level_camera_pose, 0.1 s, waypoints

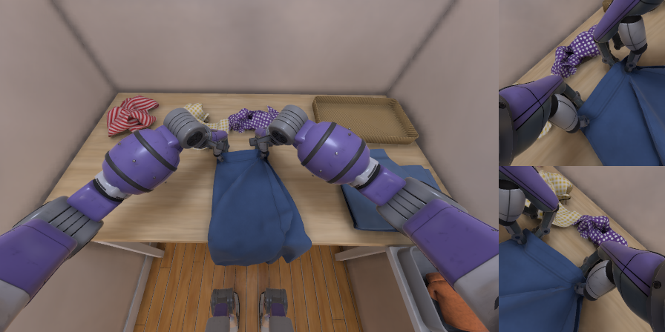R 41 493 367, -3 99 -13, -26 12 96, 2, tips 16 38 123, 24 55 125, 6 55 124, -10 43 56. L -93 493 354, 3 99 -14, -29 -12 -95, 0, tips 16 -40 123, 24 -54 125, 7 -53 124, -10 -43 56. Base. Head 0 57. Camera 1314, 0 84 54, 100 0 0
R510623342497599487474512596002t500500500i500500500m500500500r500500500 L477623339503599486471488405000t500500500i500500500m500500500r500500500 B500500500 E500500

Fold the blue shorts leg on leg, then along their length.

R510623342497599487474512596000t502520491i497489495m499492496r500499501 Lt501480492i497512495m499508496r500501500 E500496
